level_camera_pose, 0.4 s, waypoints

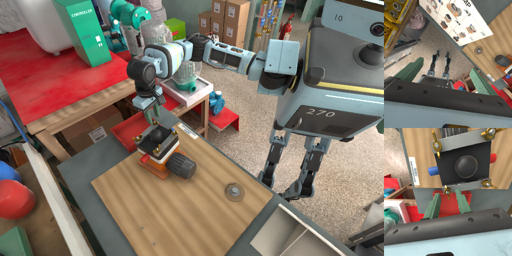R -174 559 571, 1 100 0, -54 0 -84, 36. L 414 293 242, 0 100 0, -96 0 28, 110. Base. Camera 772, -3 74 67, 100 3 0
R456640393501600500446500416036 L604573310500600500404500528110 B500500500

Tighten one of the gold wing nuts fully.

R456646393501600500446500416036 L603573310
